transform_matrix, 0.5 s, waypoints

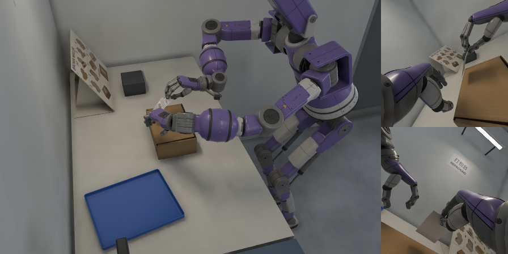R 637 -12 194, 81 1 -58, 58 0 81, 0, tips 15 42 123, 21 54 125, 4 54 123, -12 51 121. L 714 122 153, 22 -37 -90, -46 78 -43, 43, tips 15 -18 125, 21 -75 126, 4 -76 126, -12 -76 121. Base. Camera 855 1210 1063, -19 -74 -64, -97 25 0
right matrix: -0.009 0.579 0.815 0.637 1.000 0.005 0.008 -0.012 0.001 0.815 -0.579 0.194; gripper: 0.000; thumb: 0.015 0.042 0.123; index: 0.021 0.054 0.125; middle: 0.004 0.054 0.123; ring: -0.012 0.051 0.121
left matrix: -0.859 -0.464 0.216 0.714 -0.512 0.777 -0.366 0.122 0.002 -0.425 -0.905 0.153; gripper: 0.043; thumb: 0.015 -0.018 0.125; index: 0.021 -0.075 0.126; middle: 0.004 -0.076 0.126; ring: -0.012 -0.076 0.121
base: 0.000 0.000 0.000

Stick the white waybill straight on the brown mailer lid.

right matrix: -0.010 0.576 0.817 0.635 1.000 0.007 0.007 0.023 -0.002 0.817 -0.576 0.191; thumb: 0.016 0.049 0.121; index: 0.021 0.047 0.122; middle: 0.004 0.050 0.122; ring: -0.012 0.050 0.121
left matrix: -0.859 -0.464 0.216 0.714 -0.512 0.777 -0.367 0.122 0.002 -0.426 -0.905 0.153; gripper: 0.042; index: 0.021 -0.076 0.126
